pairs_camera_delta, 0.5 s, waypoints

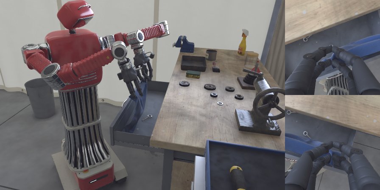R -24 -4 1102, 34 83 44, 7 44 -89, 0, tips 18 -4 147, 18 6 148, -18 6 148, -18 -10 148. L 24 -92 1276, 27 93 25, -58 36 -73, 0, tips 18 4 148, 18 -6 149, -18 -8 147, -18 6 147. Camera 744, 1 -89 -45

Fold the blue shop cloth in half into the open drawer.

R: position x=+64 y=+61 z=+12 rotation rx=+0.3 ry=+0.4 rz=-0.8 thumb thumb_x=+0 thumb_y=+17 thumb_z=-9 index index_x=+0 index_y=-25 index_z=-14 middle middle_x=+0 middle_y=-24 middle_z=-13 ring ring_x=+0 ring_y=+25 ring_z=-12 | L: position x=+63 y=+62 z=+14 rotation rx=-0.1 ry=+0.1 rz=-0.1 grip=+1 thumb thumb_x=+0 thumb_y=-18 thumb_z=-10 index index_x=+0 index_y=+28 index_z=-16 middle middle_x=+0 middle_y=+24 middle_z=-13 ring ring_x=+0 ring_y=-24 ring_z=-14
